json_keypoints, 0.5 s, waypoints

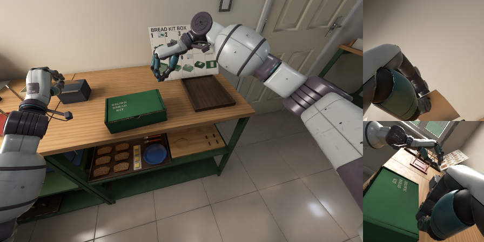R 807 -60 1004, 2 31 -95, 7 95 31, 0, tips 20 54 152, 29 65 154, 6 62 153. L 868 367 1012, 91 2 -42, -42 -2 -91, 0, tips 22 -49 152, 29 -65 153, 6 -66 154. Base. Camera 232 -18 1325, 67 -16 -73, -23 -97 0
{"right": {"points": [804.9, -97.0, 1118.6, 806.6, -69.6, 1001.4, 807.9, -50.6, 1007.6], "thumb": [20.3, 53.7, 151.6], "index": [28.6, 65.2, 154.3], "middle": [6.5, 62.0, 152.6]}, "left": {"points": [759.7, 364.2, 1063.0, 864.1, 367.0, 1003.1, 872.6, 367.3, 1021.2], "thumb": [21.8, -49.2, 152.0], "index": [29.5, -65.2, 153.4], "middle": [6.3, -66.0, 153.5]}, "base": [0.0, 0.0, 0.000]}

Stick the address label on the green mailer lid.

{"right": {"points": [804.8, -97.0, 1118.8, 806.5, -69.6, 1001.5, 807.8, -50.6, 1007.7], "thumb": [24.3, 77.0, 141.0], "index": [28.5, 47.4, 145.8], "middle": [6.8, 56.1, 149.2]}, "left": {"points": [715.3, 296.8, 1086.4, 816.7, 302.6, 1021.7, 826.0, 303.1, 1039.4], "thumb": [23.6, -57.2, 149.6], "index": [29.1, -57.7, 150.9], "middle": [6.6, -62.6, 152.0]}, "base": [-0.1, 0.1, 0.000]}
